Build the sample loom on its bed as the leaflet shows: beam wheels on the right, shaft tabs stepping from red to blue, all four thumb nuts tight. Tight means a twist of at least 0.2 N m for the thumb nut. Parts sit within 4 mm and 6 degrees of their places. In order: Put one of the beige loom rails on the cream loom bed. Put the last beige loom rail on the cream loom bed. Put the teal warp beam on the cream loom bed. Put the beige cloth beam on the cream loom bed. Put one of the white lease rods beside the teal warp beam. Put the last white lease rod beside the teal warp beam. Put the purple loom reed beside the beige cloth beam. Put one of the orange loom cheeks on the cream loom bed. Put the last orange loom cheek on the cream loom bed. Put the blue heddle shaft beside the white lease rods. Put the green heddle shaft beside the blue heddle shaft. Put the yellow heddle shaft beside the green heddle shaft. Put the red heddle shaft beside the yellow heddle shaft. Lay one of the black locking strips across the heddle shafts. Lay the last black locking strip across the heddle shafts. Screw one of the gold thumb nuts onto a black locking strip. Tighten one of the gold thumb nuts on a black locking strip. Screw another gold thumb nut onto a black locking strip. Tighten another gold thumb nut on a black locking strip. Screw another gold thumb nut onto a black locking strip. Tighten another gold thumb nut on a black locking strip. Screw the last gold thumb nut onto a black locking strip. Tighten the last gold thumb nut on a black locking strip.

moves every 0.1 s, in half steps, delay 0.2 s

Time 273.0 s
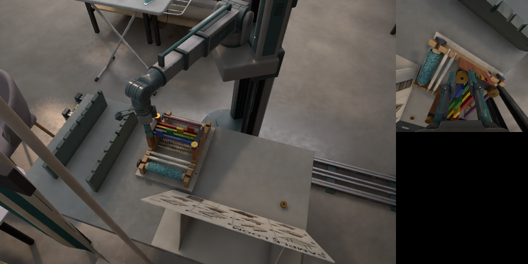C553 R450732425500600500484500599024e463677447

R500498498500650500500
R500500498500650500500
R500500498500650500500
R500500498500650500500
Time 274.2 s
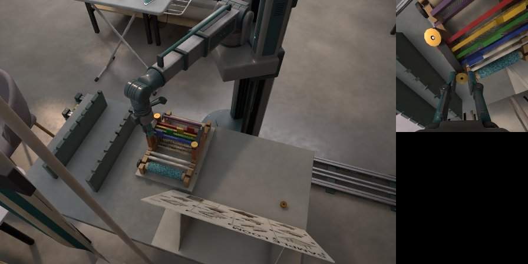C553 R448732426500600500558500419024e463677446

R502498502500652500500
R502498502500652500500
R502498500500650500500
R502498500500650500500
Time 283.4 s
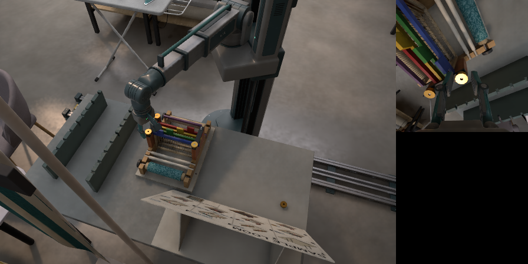C553 R450732426500600500434500425038e463677446

R500500498500348500500
R500500498500350500500
R500500500500350500500
R500500500500350500500
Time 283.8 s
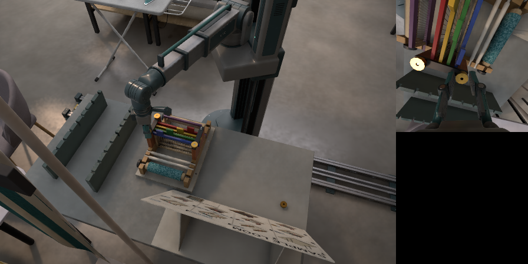C553 R449732427500600500518500402031e463677447

R500500500500348500500
R500500500500348500500
R500500500500348500500
R500500500500350500500
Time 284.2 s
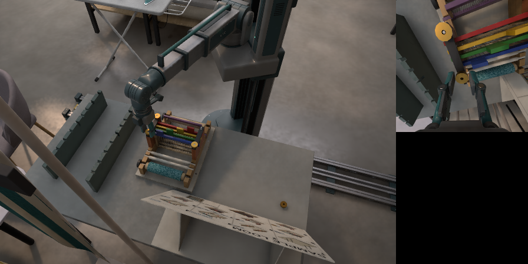C553 R448732426500600500588500453031e463677446

R500500500500350500500
R500500500500350500500
R500500500500348500500
R500500500500348500500
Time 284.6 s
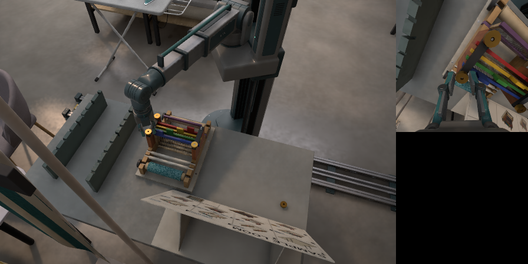C553 R448732425500600500592500540031e463677446

R500500500500348500500
R500500500500350500500
R500500500498350500500
R500500500498350500500
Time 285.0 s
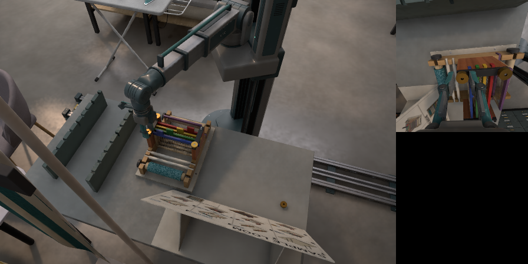C553 R449732425501600500526500597031e463677446

R500500500500356500500
R500500500500398500500
R500500500500446500500
hold
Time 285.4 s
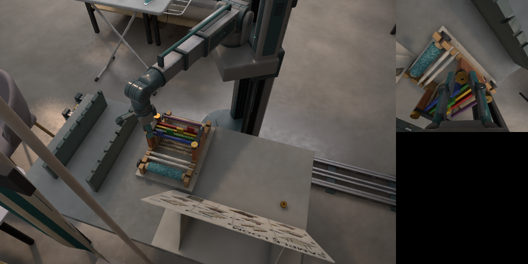C553 R450732425501600500443500582031e463677446

hold
hold
hold
R500500500500550500469
R500500500500600500500
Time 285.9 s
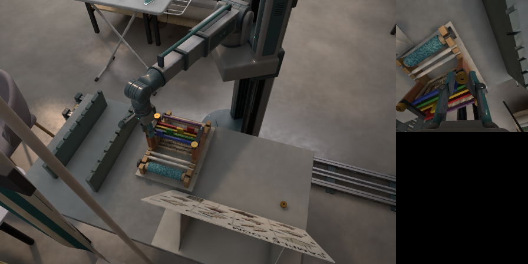C553 R450732425501600500432500573031e463677446

R500500500500638500500
R500500500500648500500
R502500500500650500500
R502500498500650500500
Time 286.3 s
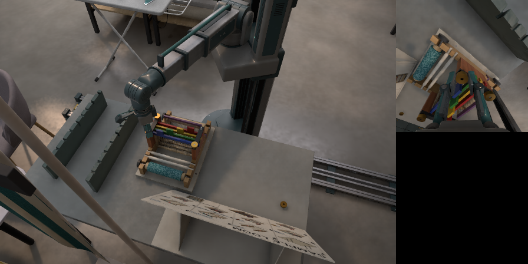C553 R449732425501600500471500596025e463677446

R502500498500652500500
R502500498500652500500
R502500498500652500500
R502500498500650500500
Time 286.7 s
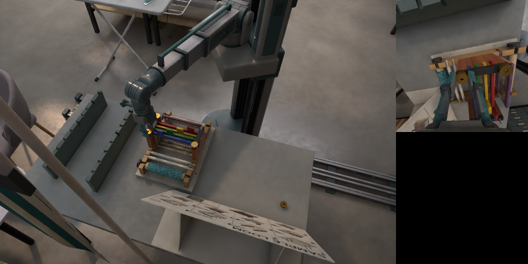C553 R449732425500600500556500583025e463677447

R500500500500650500500
R500500500500650500500
R500500500500652500500
R500500500500652500500
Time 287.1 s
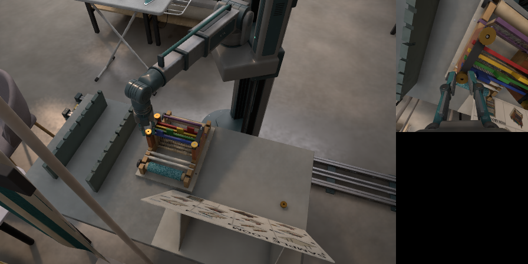C553 R448732426500600500600500507025e463677446

R500500498500652500500
R500500498500650500500
R500500498500650500500
R500500498500652500500
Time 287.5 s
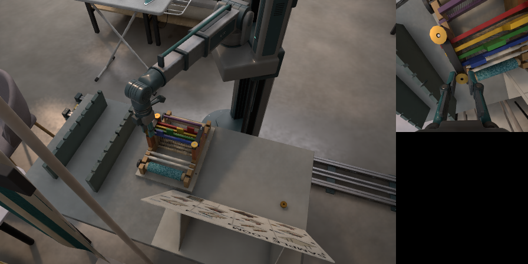C553 R449732427500600500568501426025e463677446

R498500498500652500500
R498500500500652500500
R498500500500650500500
R500500500500652502500
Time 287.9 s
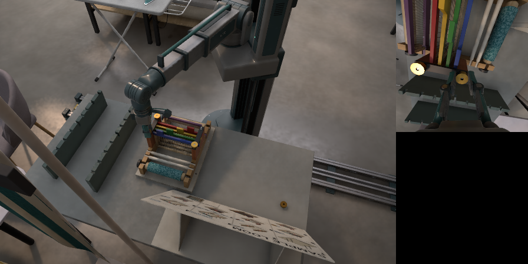C553 R449732427500600501485501401025e463678446

R500500500500652502500
R500500500500652500500
R500500500500650500500
R500500500500642500500
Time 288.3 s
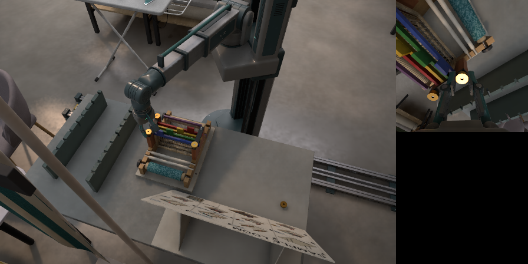C553 R450732426500600501413500451025e463678446

R500500500500602500500
hold
hold
R500500500500504500500
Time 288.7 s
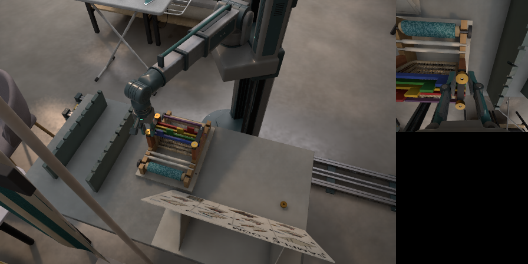C553 R450732425500600500404500529025e463678446

hold
hold
R500500500500450500514
R500500500500400500506
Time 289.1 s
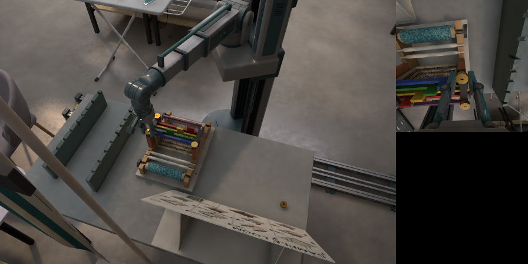C553 R450732425500600500407500537025e463678446

R500500500500364500500
R500498500500352500500
R500498500500350500500
R498500500500348500500
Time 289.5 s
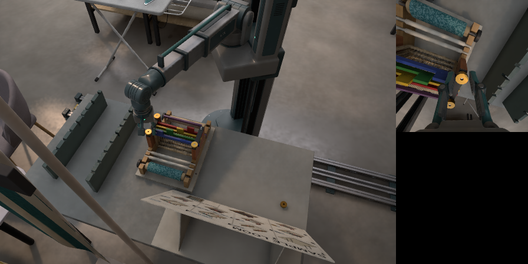C553 R450733426500600500402500482031e463678446

R498500500500350500500
R500500500500350500500
R500500500500350500500
R500500500500348500500
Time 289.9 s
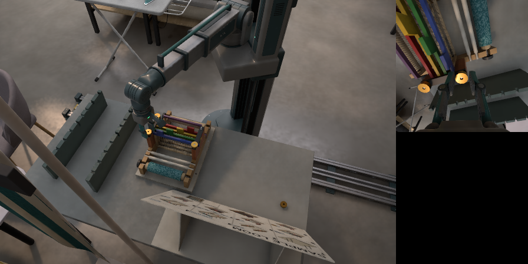C553 R449732426500600500453500412031e463678446

R500500500500348500500
R500500500500348500500
R500500500500350500500
R500500500500350500500
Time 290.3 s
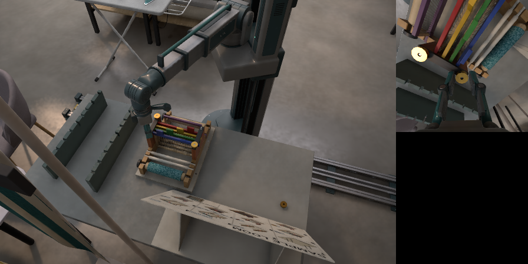C553 R449732427500600500540500408031e463677446

R500500500500350500500
R500500500500348500500
R500500500500348500500
R500500500500348500500
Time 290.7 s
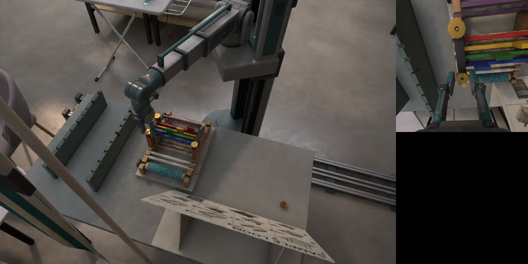C553 R448732426500600500596500473031e463677446

R500500500500350500500
R500502500500350500500
R500502500500350500500
R500500500500348500500
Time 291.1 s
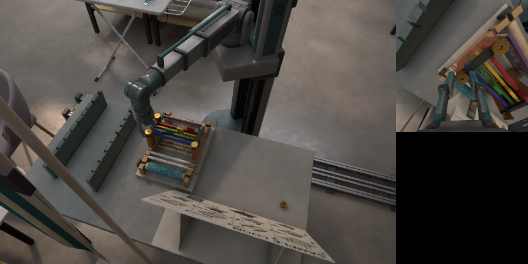C553 R448732425500600500581500559031e463677446

R500500500500348500500
R502500500500348500500
R502500500498350500500
R500500500498358500500
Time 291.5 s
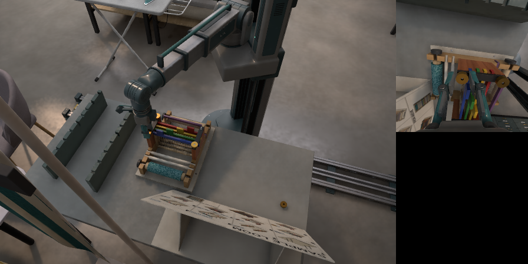C553 R449732425501600500504500600031e463678446

R500500500500398500500
R500500500500446500500
hold
hold
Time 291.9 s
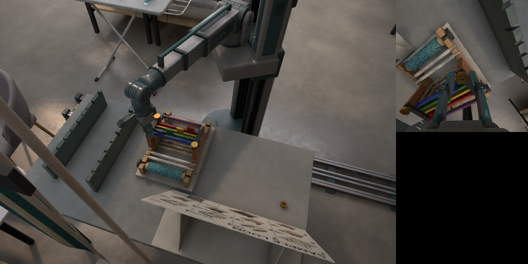C553 R450733425501600500435500576031e463678446

hold
hold
R500500500500550500469
R500500500500600500500
R500500500500638500500
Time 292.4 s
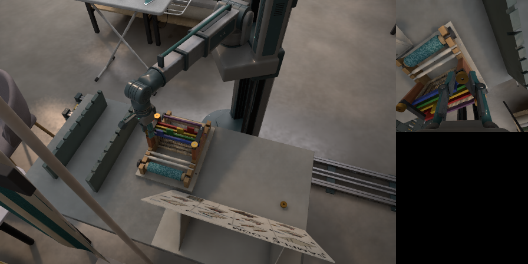C553 R450733425501600500432500573031e463678446

R500500500500648500500
R502500500500650500500
R502500500500650500500
R502500500500650500500
